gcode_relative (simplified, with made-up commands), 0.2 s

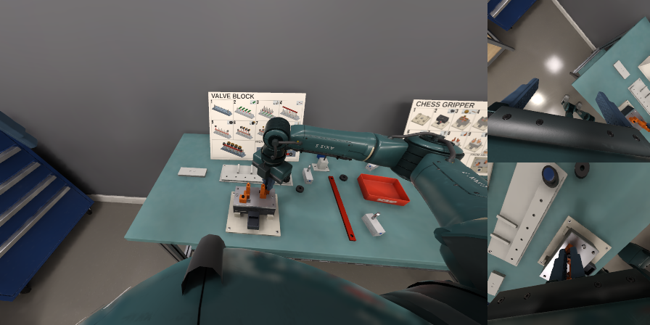R 422 -152 959, 0 0 -100, -83 -56 0, 9. L 403 400 1210, 24 8 -97, 34 -94 0, 110. Base. Head -10 45. Camera 109 -14 1397, 70 -12 -71, -17 -98 0

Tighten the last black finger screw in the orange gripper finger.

T1 G91 G1 X-1.5 Y-0.2 Z-0.1 A0.0 B0.0 C-24.7 S0.5
